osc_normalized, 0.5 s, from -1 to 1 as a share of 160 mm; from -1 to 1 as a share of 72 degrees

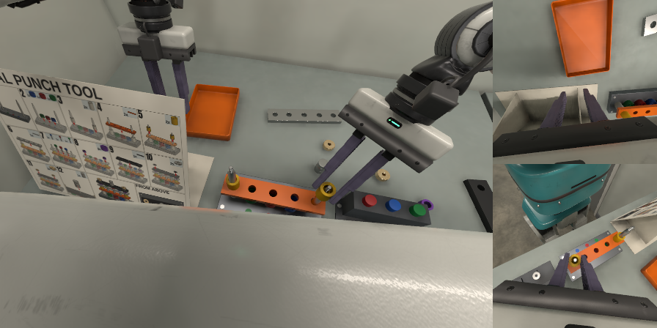R 279 -132 156, -36 35 -86, 70 71 -1, 28. L 474 211 135, -26 2 -97, -6 -100 0, 43. Base. Head 5 62. Camera 134 6 504, 47 4 -88, 9 -100 0

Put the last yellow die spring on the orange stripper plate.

[0.001, 0.002, -0.283, 0.000, 0.000, 0.000, 0.72, 0.000, 0.000, 0.000, 0.000, 0.000, 0.000, 0.33, 0.000, 0.000, 0.000, 0.000, 0.000]
